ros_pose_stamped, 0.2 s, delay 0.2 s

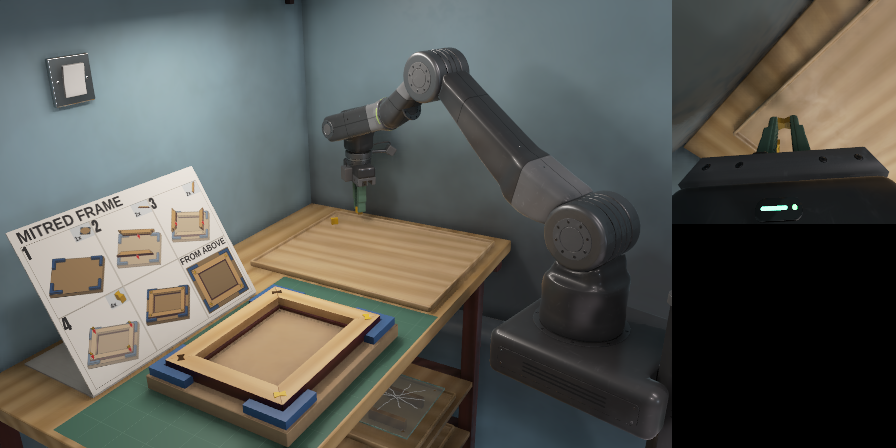R 751 -133 875, 0 0 -100, -91 40 -1, 17. Base. Camera -390 1015 1470, 68 -63 -37, -69 -72 -3
pose: {position: {x: 0.7508, y: -0.1332, z: 0.8748}, orientation: {x: -0.546, y: 0.838, z: -0.003, w: 0.001}}
gripper: {position: 0.0168}
base: {forward: 0.0000, left: 0.0000, turn_left: 0.000}

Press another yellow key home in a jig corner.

pose: {position: {x: 0.7506, y: -0.1319, z: 0.9022}, orientation: {x: -0.546, y: 0.838, z: -0.002, w: 0.000}}
gripper: {position: 0.0000}
base: {forward: 0.0001, left: -0.0001, turn_left: 0.000}
